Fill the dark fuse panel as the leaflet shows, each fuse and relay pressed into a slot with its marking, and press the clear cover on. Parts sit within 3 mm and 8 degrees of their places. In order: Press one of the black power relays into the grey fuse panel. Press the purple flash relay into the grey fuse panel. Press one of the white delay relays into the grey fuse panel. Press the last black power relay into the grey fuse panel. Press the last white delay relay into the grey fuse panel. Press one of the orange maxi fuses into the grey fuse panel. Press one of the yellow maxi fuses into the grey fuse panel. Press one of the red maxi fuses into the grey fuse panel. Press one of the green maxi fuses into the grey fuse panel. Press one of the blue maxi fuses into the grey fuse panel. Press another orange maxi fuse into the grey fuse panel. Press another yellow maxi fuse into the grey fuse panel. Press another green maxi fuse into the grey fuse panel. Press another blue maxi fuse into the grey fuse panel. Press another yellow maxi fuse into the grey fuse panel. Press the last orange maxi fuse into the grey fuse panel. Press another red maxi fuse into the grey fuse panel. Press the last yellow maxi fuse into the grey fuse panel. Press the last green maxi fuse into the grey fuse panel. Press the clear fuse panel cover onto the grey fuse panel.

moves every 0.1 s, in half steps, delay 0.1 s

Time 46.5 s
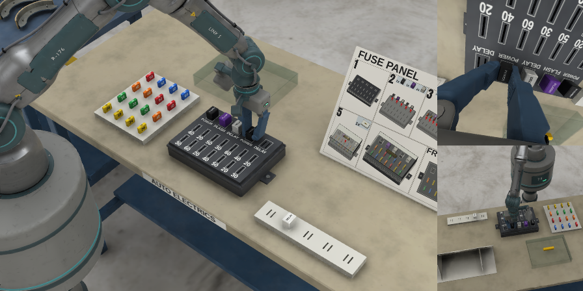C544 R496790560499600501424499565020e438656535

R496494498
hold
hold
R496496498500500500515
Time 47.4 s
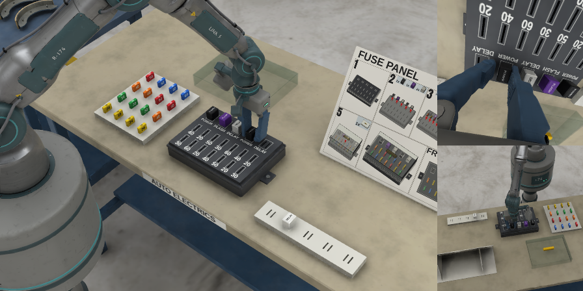C544 R496790560499600501424498565029e438655534

R496472501
R496460501
R501458489
R508468466
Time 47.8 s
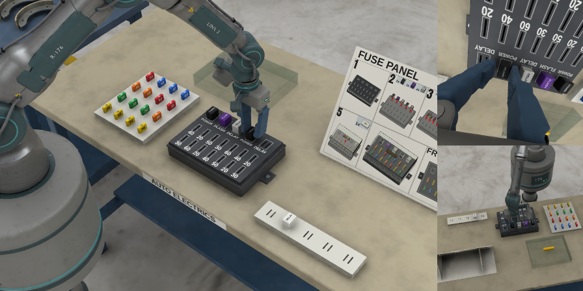C544 R496784560499600502424498565029e435651533

R515480439
R522490414
R525496398500500500503
R525498392
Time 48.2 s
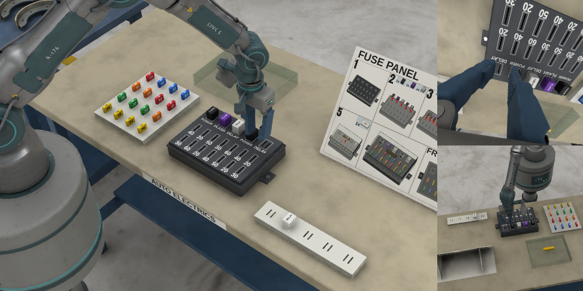C544 R500781546499600502424498565029e437649524

R525496392499500499500
R527498393
R528498393496500498500
R528498393
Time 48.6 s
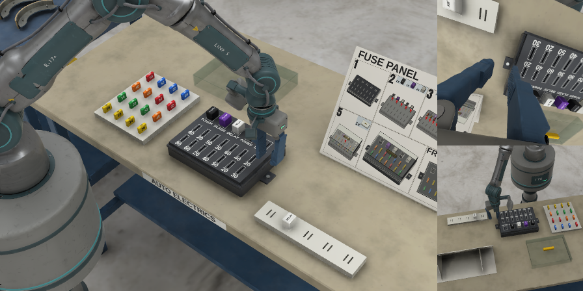C544 R506781524499600502424498565032e440650512

R528496393
R527500391
R523512402
R520530419
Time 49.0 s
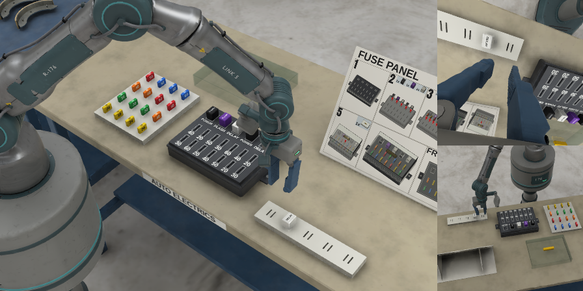C544 R512781502499600501424499565032e443654500

R513540446
R505540472
R501526492
R496510498
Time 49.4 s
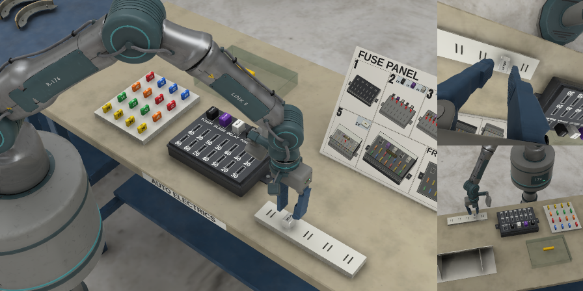C544 R515790492499600500424499565032e447660496

hold
hold
hold
R499506498
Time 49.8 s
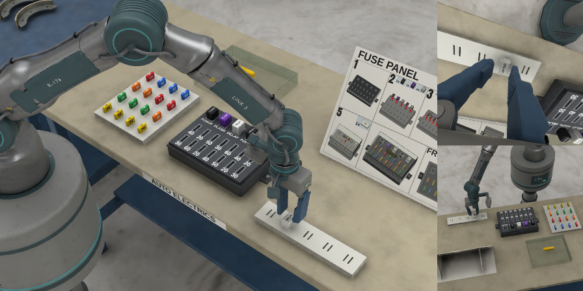C544 R515790492500600500424500565032e447660496

R499518498
R499528498
R499530498
R499526498
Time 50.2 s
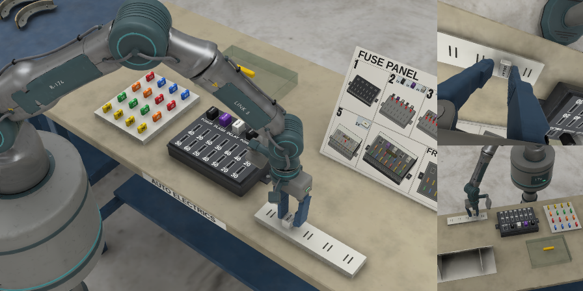C544 R515796492499600500424500565032e449664496

R499516498500500497500
R499504498
hold
hold
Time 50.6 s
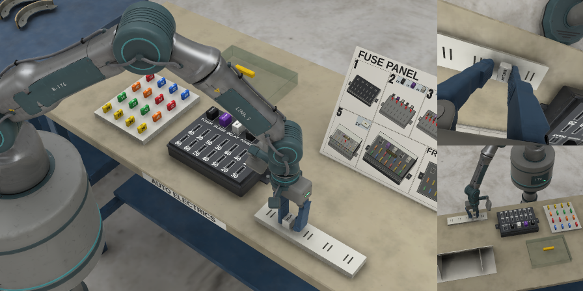C544 R516798492500600500424500565032e450665496

R497498500500500500468
hold
hold
hold
hold
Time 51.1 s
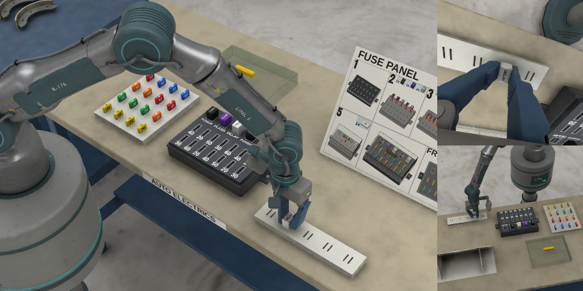C544 R516798492500600500424500565021e450665496

hold
R497484497
R499464498
R497436505
R493414519
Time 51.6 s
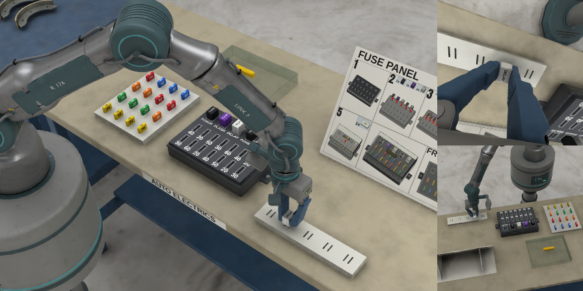C544 R516792492501600500424500565021e448661496

R490414546
R484434577
R481462601500500503500
R479482610
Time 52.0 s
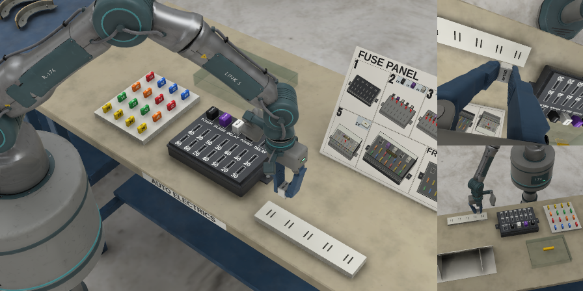C544 R513779506500600500424501565021e441651504

R478494612503500503500
R478498612
R478496612
R477496613503500500500
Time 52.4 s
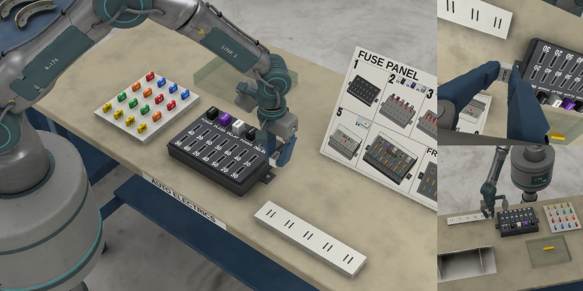C544 R509778530499600500424499565021e440651517

R478500608
R481508599
R484518576
R490526543
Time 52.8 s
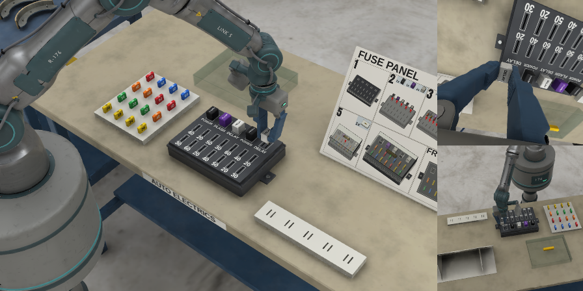C544 R505780550499600501424499565021e439653528

R495522515
R497510503
hold
hold
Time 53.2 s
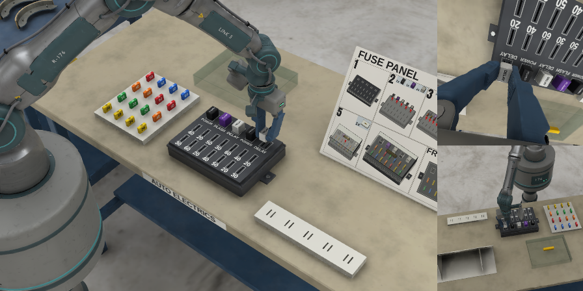C544 R505784552499600501424498565021e440655529

R497504500
R497512500
R497514500
R497510500
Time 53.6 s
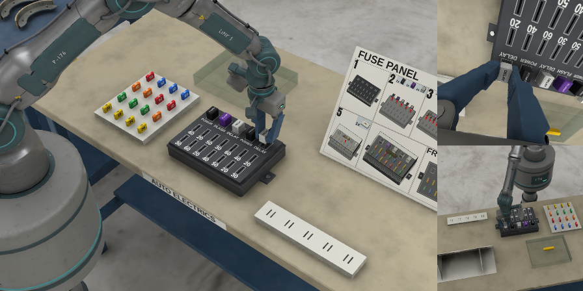C544 R505786553498600501424498565021e441656529

R497510500
R497512500
R497514500
R496518498
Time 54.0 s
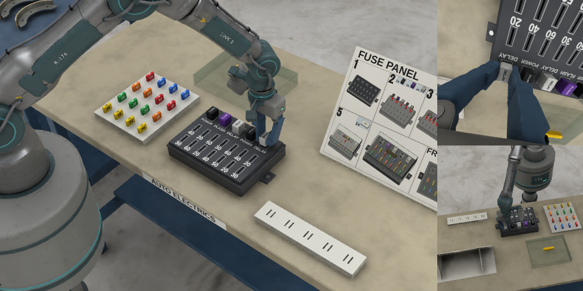C544 R505788553499600501424498565021e441658530

R496520498
R496522498
R496520498
R496512498
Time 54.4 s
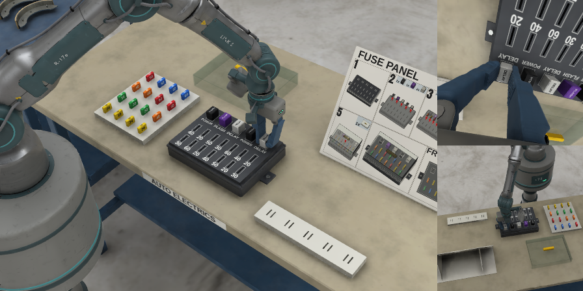C544 R505790553499600501424499565020e442659530

R496504498
R496496498
R496494498
hold
hold
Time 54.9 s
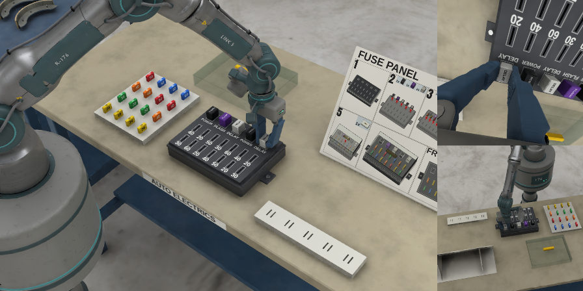C544 R505790553499600501424498565021e442658530

R496494498500500500515
R496494498500500500508
hold
hold
R497494500
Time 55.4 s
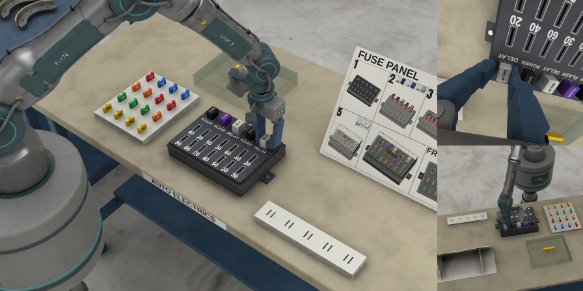C544 R505789553499600501424498565029e442658530

R496486501
R496474501
R496460501
R484458506
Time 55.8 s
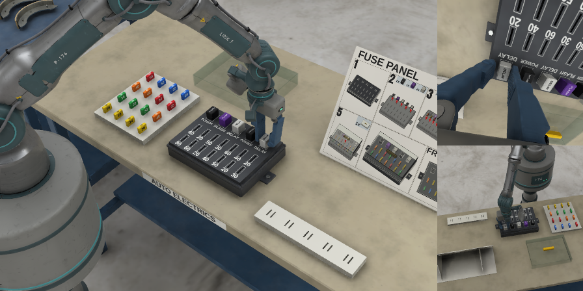C544 R504786553499600501424498565029e440655529

R465466518
R437480532
R415490543
R401496551500500500490
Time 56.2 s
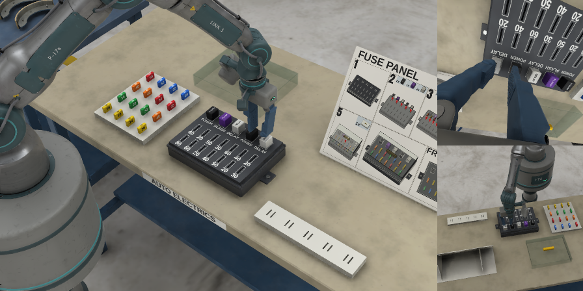C544 R496781558499600501424498565029e433648532

R396496555
R396496555
R396496554500500500500
R396498554
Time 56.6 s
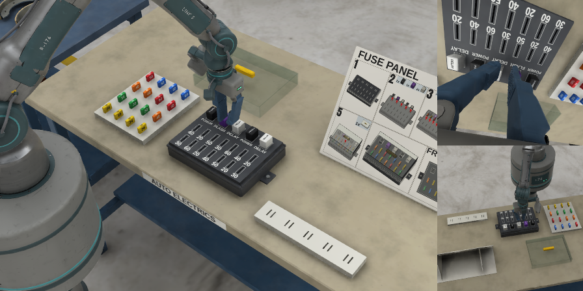C544 R475781569500600501425499566019e423641540

R396498554
R396498554500500500500
R396496554
R397498555500500500500
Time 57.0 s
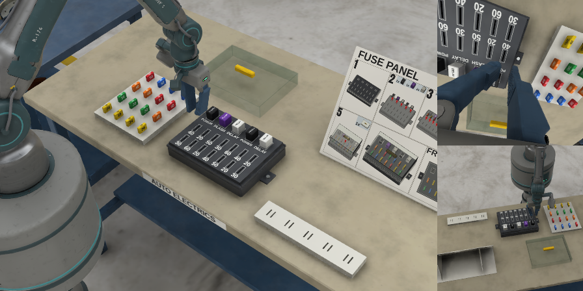C544 R453781580500600500424500566019e412637547

R398502554
R407516549
R425538538
R450550525
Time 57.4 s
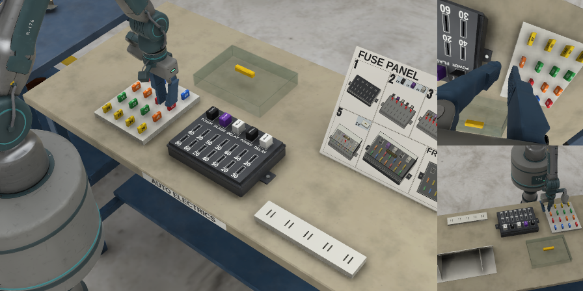C544 R433783591501600500425501566019e403637556

R475548511
R493530501
R499512498500500500500
hold
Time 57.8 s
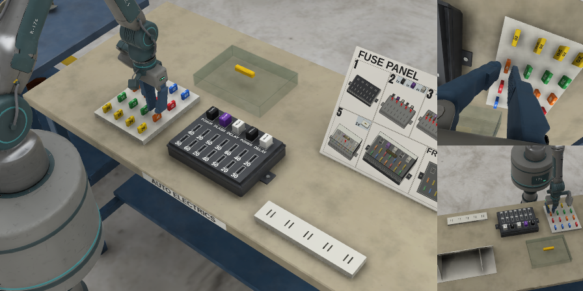C544 R429792593500600500425500566019e405642561

hold
hold
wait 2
R500500497
hold
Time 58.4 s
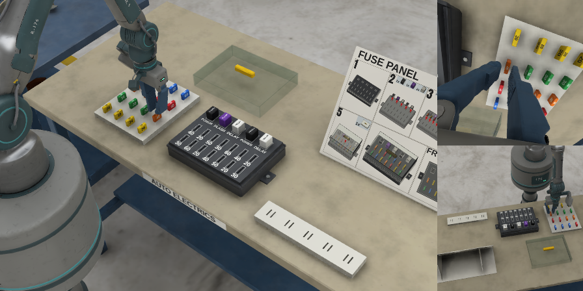C544 R429792593500600500425500566019e405642561

hold
hold
R497506497
R496516495
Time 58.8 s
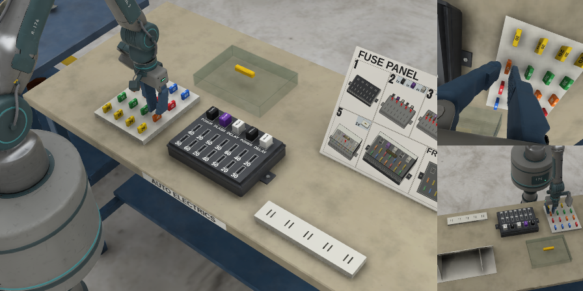C544 R429793593500600500425500566019e405642561

R496528495
R499530498
R500524497
R500514497
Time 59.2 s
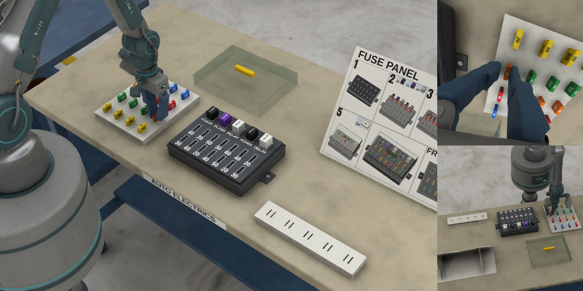C544 R429799593500600500425500566019e407646564

R500506497
hold
R499498498
R499498498500500500481
hold
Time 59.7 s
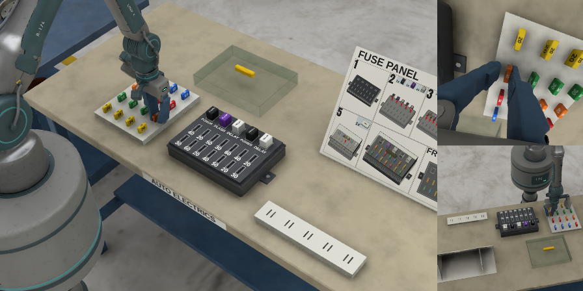C544 R429800592500600500425500566019e408647565

hold
hold
R499494498
R499474498
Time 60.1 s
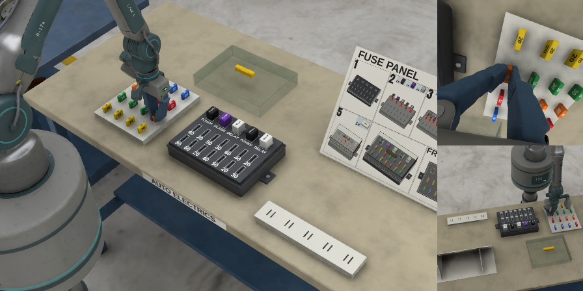C544 R429800592500600500425500566008e408647564

R500450497
R508422491
R521408482501500502500
R549418465503500503500
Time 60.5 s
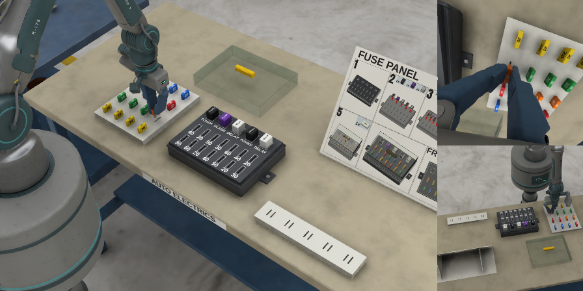C544 R431788591500600500424500565008e404637556

R572444448503500503500
R588472436501500504500
R592490435501500504500
R586506437
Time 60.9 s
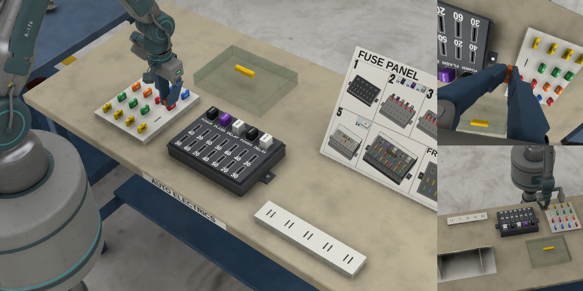C544 R446778581497600502424496565008e411635544

R572518445
R545528464
R521530484
R503520494
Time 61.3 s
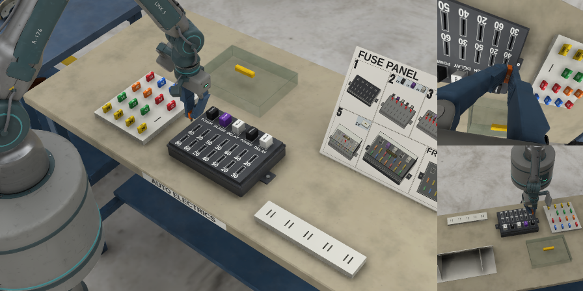C544 R459783571496600503424495565008e419639541

hold
R496498498
hold
hold
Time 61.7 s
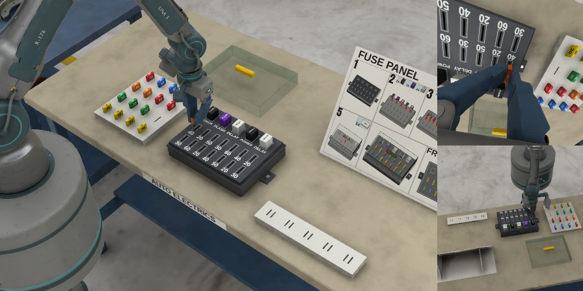C544 R460785571497600502424496565008e420640542

hold
hold
R496498501
hold
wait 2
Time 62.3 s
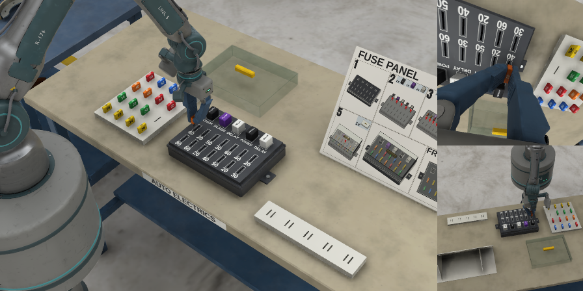C544 R459785572497600502424496565008e420640542

R497504497
R497510497
R496512498
R497512500
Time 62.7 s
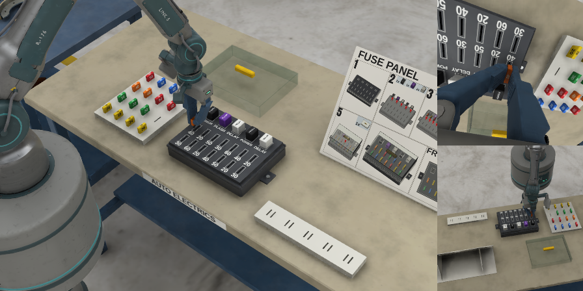C544 R459787571497600502424496565008e421641542

R497514500501500499500
R499514499
R499516499
R497518500
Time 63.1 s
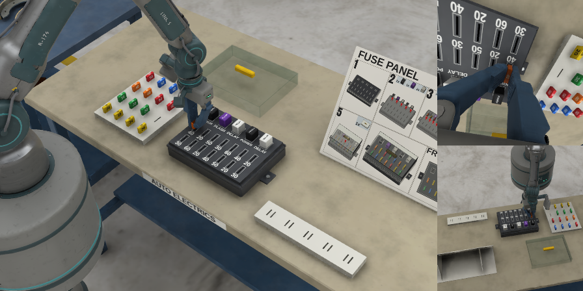C544 R459790571497600503424496565008e422643543

R497518500
R497520500
hold
hold
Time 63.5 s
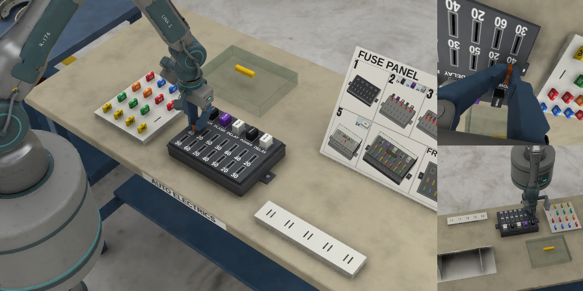C544 R459791571498600503424496565007e423644544

R496502498
R496494498
hold
R496492498
hold
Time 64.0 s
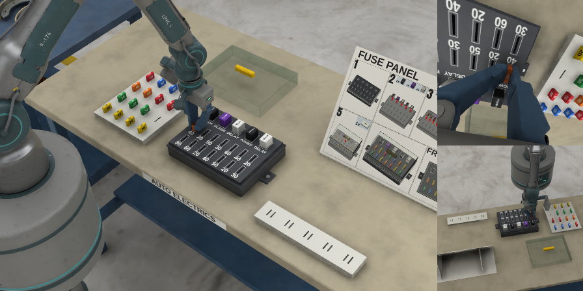C544 R459791571497600503424496565007e423644544

hold
R496494498500500500514
R496494498500500500508
R496488498
R494478500
R499466501
